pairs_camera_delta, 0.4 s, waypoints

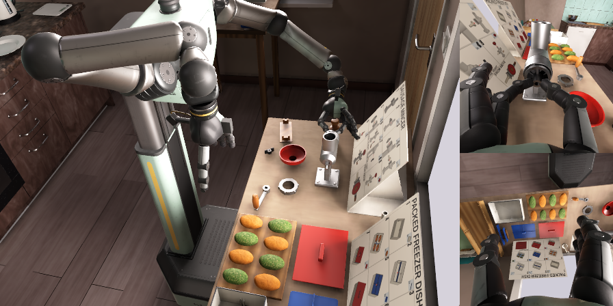R -38 21 995, 11 73 67, 27 -67 69, 126, tips 0 -75 145, 23 74 147, 0 74 147, -23 74 147. L 371 -78 1524, -21 82 -53, -96 -9 26, 10, tips 0 16 144, 23 -78 145, 0 -12 146, -23 -87 141. Base. Camera 1154, -11 -73 -67

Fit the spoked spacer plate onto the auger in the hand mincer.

R: position x=+0 y=+0 z=+0 rotation rx=+0.0 ry=+0.0 rz=+0.0 | L: position x=-1 y=+2 z=-2 grip=-10 thumb thumb_x=+0 thumb_y=-17 thumb_z=-8 index index_x=+0 index_y=+0 index_z=+0 middle middle_x=+0 middle_y=+26 middle_z=-14 ring ring_x=+0 ring_y=-2 ring_z=-1 | base forward=+0 left=+0 turn_left=+0.0
